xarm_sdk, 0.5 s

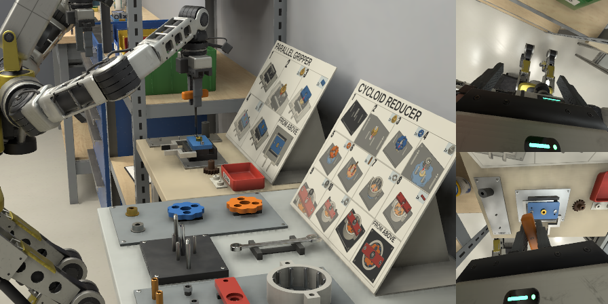R 443 -308 142, 0 0 -100, 6 -100 0, 17. L 255 114 224, 0 0 -100, 0 -100 0, 110. Base. Camera -194 -2085 584, 36 89 -29, 92 -38 -1
right.set_servo_cartesian([442.8, -308.5, 141.6, -179.8, 0.0, 3.6])
right.set_gripper_position(134)
left.set_servo_cartesian([254.9, 113.7, 223.6, -180.0, 0.0, 0.0])
left.set_gripper_position(850)
base.move(0.0, 0.0, 0.0)

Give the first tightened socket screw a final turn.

right.set_servo_cartesian([443.0, -308.7, 136.6, -179.8, 0.0, 3.6])
right.set_gripper_position(3)
base.move(-0.2, 0.1, 0.0)
